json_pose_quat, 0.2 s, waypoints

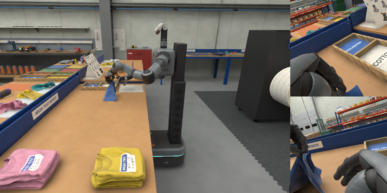R 468 -28 85, 19 81 -55, 98 -11 17, 42, tips 17 17 124, 26 76 125, 6 76 125, -15 76 121. L 552 97 148, -7 -36 -93, -94 33 -5, 0, tips 17 -45 120, 24 -56 124, 6 -56 124, -13 -51 121. Base. Camera 299 1761 606, -4 -94 -35, -100 4 1
{"right": {"position": [0.468, -0.028, 0.085], "rotation": [0.254, -0.630, -0.615, -0.399], "gripper": 0.042, "thumb": [0.017, 0.017, 0.124], "index": [0.026, 0.076, 0.125], "middle": [0.006, 0.076, 0.125], "ring": [-0.015, 0.076, 0.121]}, "left": {"position": [0.552, 0.097, 0.148], "rotation": [0.137, 0.564, -0.804, 0.130], "gripper": 0.000, "thumb": [0.017, -0.045, 0.120], "index": [0.024, -0.056, 0.124], "middle": [0.006, -0.056, 0.124], "ring": [-0.013, -0.051, 0.121]}, "base": [0.000, 0.000, 0.000]}

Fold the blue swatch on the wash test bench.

{"right": {"position": [0.468, -0.029, 0.085], "rotation": [0.253, -0.629, -0.617, -0.399], "index": [0.026, 0.077, 0.125]}, "left": {"thumb": [0.021, -0.067, 0.109], "index": [0.022, -0.038, 0.116], "middle": [0.006, -0.048, 0.120], "ring": [-0.013, -0.052, 0.121]}}
